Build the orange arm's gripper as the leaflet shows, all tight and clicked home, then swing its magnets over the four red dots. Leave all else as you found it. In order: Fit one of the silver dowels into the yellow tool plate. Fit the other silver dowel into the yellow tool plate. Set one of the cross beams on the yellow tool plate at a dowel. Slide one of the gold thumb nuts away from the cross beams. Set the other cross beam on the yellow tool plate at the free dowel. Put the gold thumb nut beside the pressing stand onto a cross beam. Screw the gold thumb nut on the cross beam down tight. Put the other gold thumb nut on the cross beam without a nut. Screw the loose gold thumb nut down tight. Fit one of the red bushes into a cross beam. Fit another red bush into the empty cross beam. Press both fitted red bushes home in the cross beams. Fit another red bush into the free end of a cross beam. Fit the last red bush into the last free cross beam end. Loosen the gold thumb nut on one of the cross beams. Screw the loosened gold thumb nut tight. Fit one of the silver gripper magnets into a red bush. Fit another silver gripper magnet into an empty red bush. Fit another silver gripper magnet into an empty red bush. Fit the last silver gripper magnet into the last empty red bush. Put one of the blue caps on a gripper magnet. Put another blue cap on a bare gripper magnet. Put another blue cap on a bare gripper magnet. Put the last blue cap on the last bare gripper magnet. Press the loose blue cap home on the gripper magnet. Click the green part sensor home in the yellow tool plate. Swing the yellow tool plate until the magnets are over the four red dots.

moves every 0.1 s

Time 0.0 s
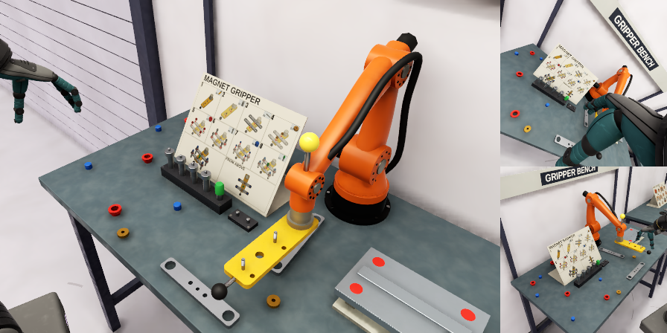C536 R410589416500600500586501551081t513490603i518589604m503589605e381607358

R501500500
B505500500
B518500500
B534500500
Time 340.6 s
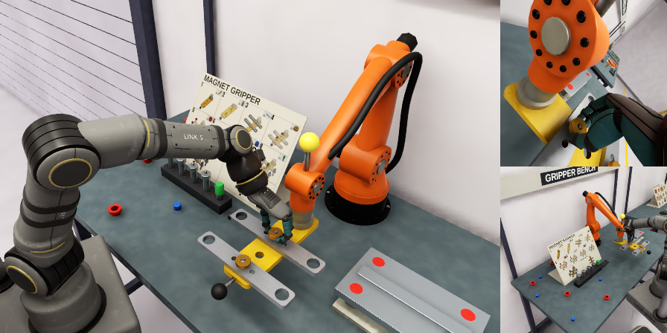C536 R519652402500600501575501434020t512523605i518557606m503555604e439580370

hold
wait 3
Rt503510497i499493498m500498499
Rt500501500i500499500m500499500
Rt500499500i500501500m500501500
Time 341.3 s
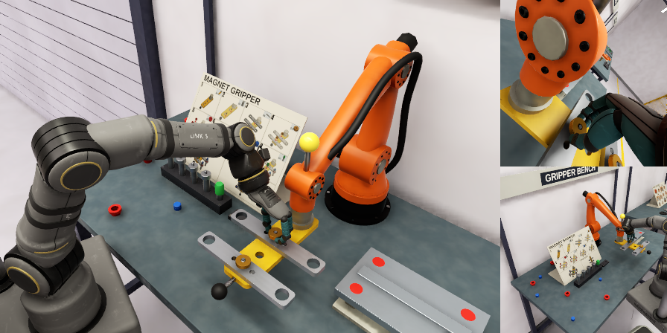C536 R519652402500600501570500428022t512521605i518557606m503555604e441581370

Rt500499500i500502500m500502500
Rt501499500i500502500m500503500
R501500500t501498500i500503500m500503500
Rt501491499i500507499m500509500
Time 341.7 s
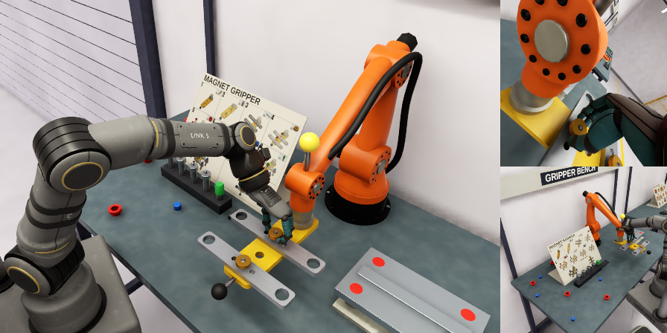C536 R519652402500600500570500429028t512519605i518560606m503558605e441581370

Rt501489499i500508499m500510500
Rt500492500
Rt500497500
hold
Rm501500501
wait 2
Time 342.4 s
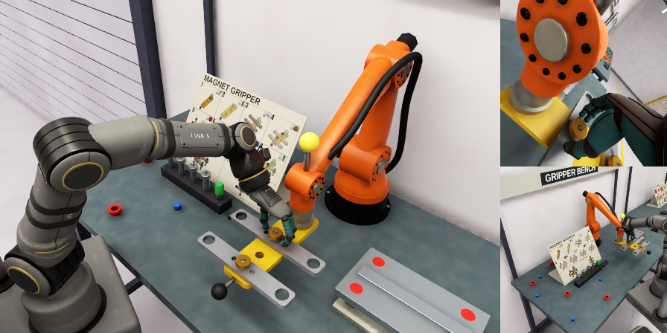C536 R519652402500600500570500429044t513511604i518567605m504568605e441581370

R500500500500495500500
R500500500500486500500
R500500500500472500500
R500500500500458500500
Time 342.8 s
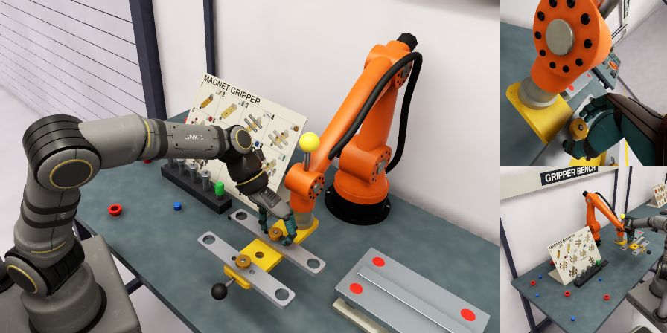C536 R519652402499600500582501443044t513511604i518568605m504567606e438580369

R500500500501447500500
R500501500501442500500
R501501500500440500500
R502499500500440499500e506512447
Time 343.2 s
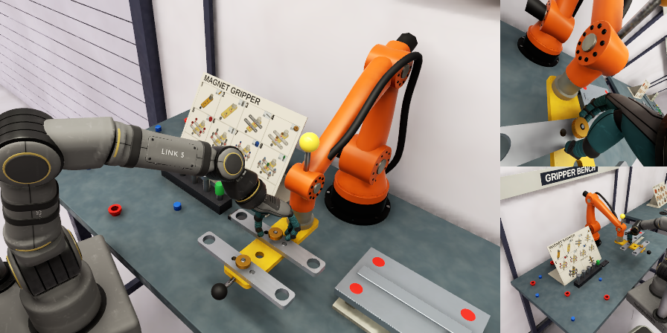C536 R518652402498600500600502497044t513511604i518568605m504567606e428576367

R503497499501440499500
R503495499502440499500
R503496498502440499500
R502499499501440500500
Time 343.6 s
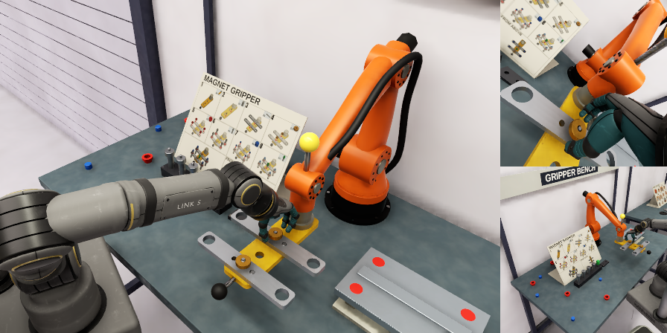C536 R519651402500600499574501567044t513511604i518568605m504567606e437588340

R501501500501440500500
R501501500500440501500
R500501500500440501500
R500501500500440500500
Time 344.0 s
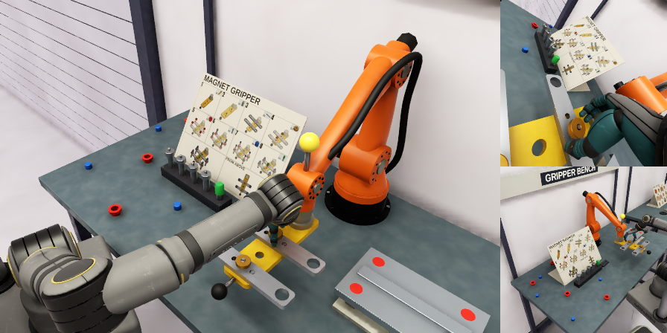C536 R519651401500600499514501599044t513511604i518568605m504567606e453610330

R500501501500440500500
R500501501500440500500e541518543
R500500501499445500500e533504549
R500499501499454500500
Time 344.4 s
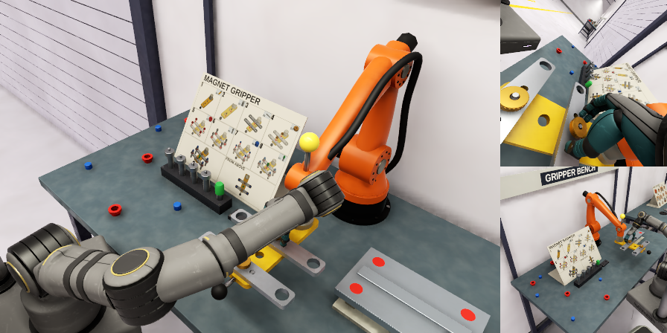C536 R519652401500600500456500590044t513511604i518568605m504567606e467618342

R500498501499468500500e515495535
R500498500499482500500
hold
hold
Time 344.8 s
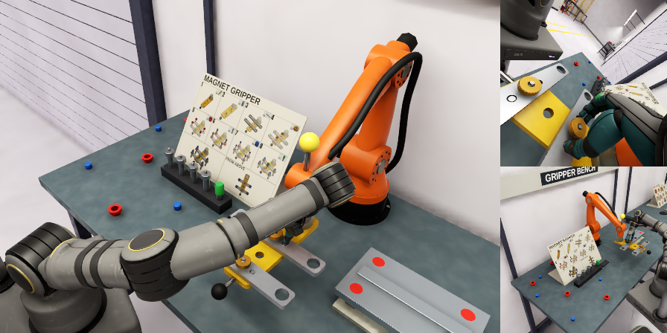C536 R519652401500600500432500574044t513511604i518568605m504567606e471617351

R500499500500500500500
hold
Rt500503500i499497501m500497500
Rt500505500i499495501m500495500
Rt500505500m500495499
Rt500505500i500494500m500494500
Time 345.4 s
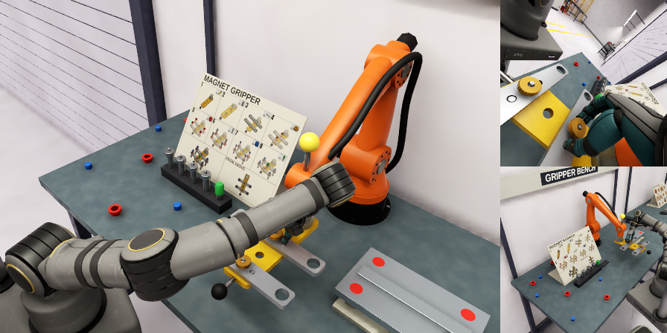C536 R519652401500600500432500574038t513514604i518564606m504564606e471617351

Rt500504500i500494500m500495500
Rt500504500i500493499m500495500
Rt500504500i500493500m500495500
Rt500504500i500498500m500495500
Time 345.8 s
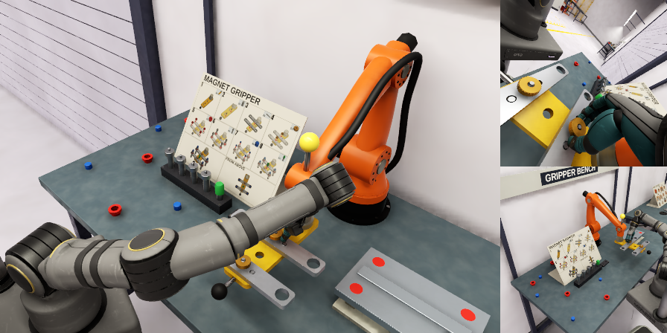C536 R519652401500600500432500574026t513519604i518558606m504557605e470617351

Rt500504500m500495500
Rt500499500m500495500
Rt500506499i500492498m500498499
Rt501512497i500488497m500497498
Rt501516495i500487496m500496497
Rt502517495i499487496m500495498
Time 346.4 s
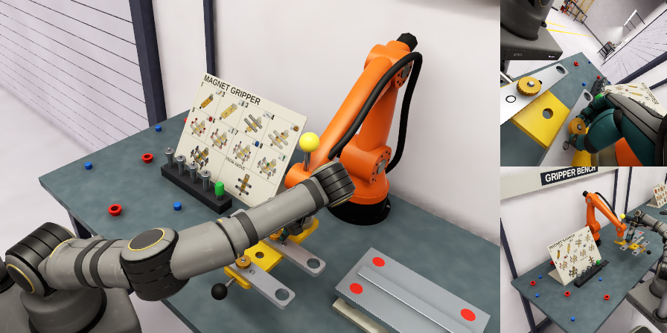C536 R519652401500600500432500574021t512522604i518556606m504554605e470617351

Ri499486496
Rm500495498
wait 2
R500500500500501500500
R500500500500507500500
R500500500500514500500
R500499500500525500500
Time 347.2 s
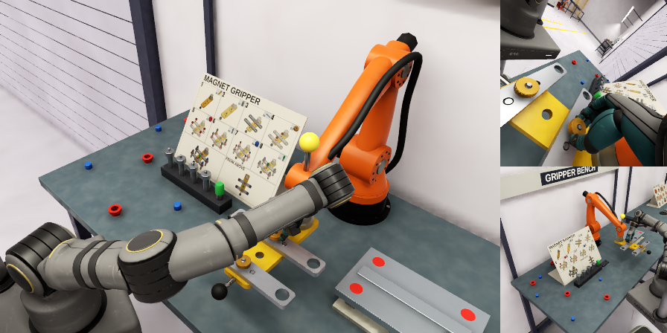C536 R519652401500600500435500576021t512522604i518556606m504554605e470616349

R500499500500533500500t503518495
R500499500500539500500
R500500499500541500500
R500500499500542500500
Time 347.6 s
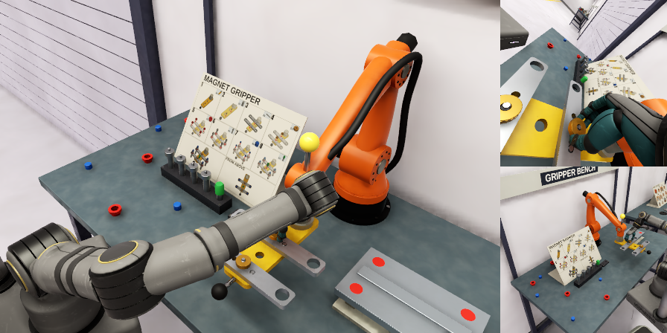C536 R519652401500600499467501594021t512522604i518556606m503554605e462612339

R500500499500542500500
R500500499501542500500
R500500499501541500500
R500500500501541500500
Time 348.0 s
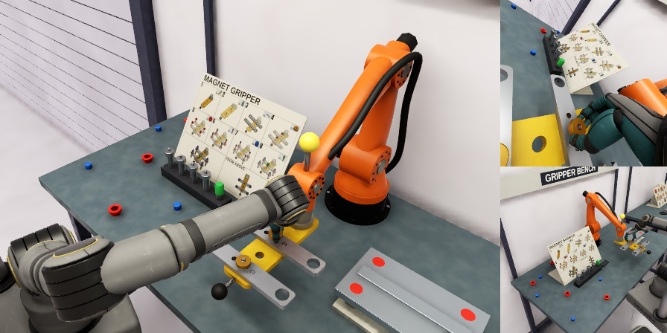C536 R519652401500600500520501598021t512522604i518556606m503554605e451603334

R500500500500541500500
R500500500500542500500
R500500500500542500500
R500500500500542500500
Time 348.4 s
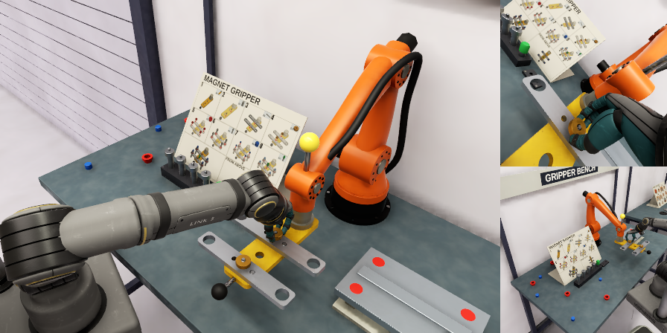C536 R519652401499600500558501581021t512522604i518556606m503554605e440590339

R500500500500541500500t505518495i499485495
R500500500499541500500
R501500500499541500500
R500500501499542500500
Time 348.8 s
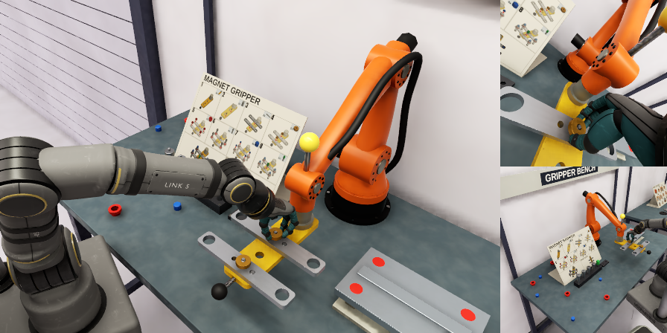C536 R519652401499600500592501540020t512522604i519556606m503554604e430578358

R500500501500542500500
R500499501500541500500
R500499501500541499500
R501499501499541499500
